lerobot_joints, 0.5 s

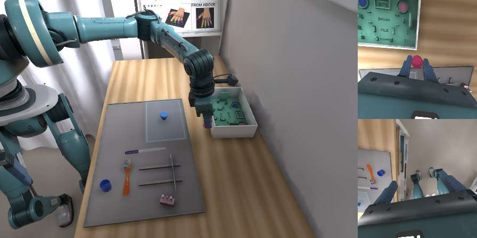R joints 88 5 -78 89 -92 102 -96, 413 54 176, 0 0 -100, 0 -100 0, 110. L joints -19 84 20 91 73 -84 56, 386 601 99, 13 19 -97, 83 -55 0, 28. Torso joints 353. Base. Camera 737 307 565, -62 33 -72, 46 89 1
{"right_j1.pos": 88.1, "right_j2.pos": 4.9, "right_j3.pos": -77.7, "right_j4.pos": 88.9, "right_j5.pos": -92.2, "right_j6.pos": 102.1, "right_j7.pos": -96.4, "right_grip.pos": 100, "left_j1.pos": -18.5, "left_j2.pos": 84.1, "left_j3.pos": 19.6, "left_j4.pos": 91.3, "left_j5.pos": 73.5, "left_j6.pos": -83.6, "left_j7.pos": 56.2, "left_grip.pos": 26, "t1.pos": 353.2, "forward.pos": 0.0, "left.pos": 0.0, "turn_left.pos": 0.0}

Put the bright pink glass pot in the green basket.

{"right_j1.pos": 88.1, "right_j2.pos": 4.8, "right_j3.pos": -77.7, "right_j4.pos": 88.9, "right_j5.pos": -92.1, "right_j6.pos": 102.1, "right_j7.pos": -96.3, "right_grip.pos": 100, "left_j1.pos": -45.8, "left_j2.pos": 106.8, "left_j3.pos": 18.2, "left_j4.pos": 56.2, "left_j5.pos": 107.7, "left_j6.pos": -62.3, "left_j7.pos": 37.7, "left_grip.pos": 21, "t1.pos": 353.2, "forward.pos": 0.0, "left.pos": -0.1, "turn_left.pos": 0.0}
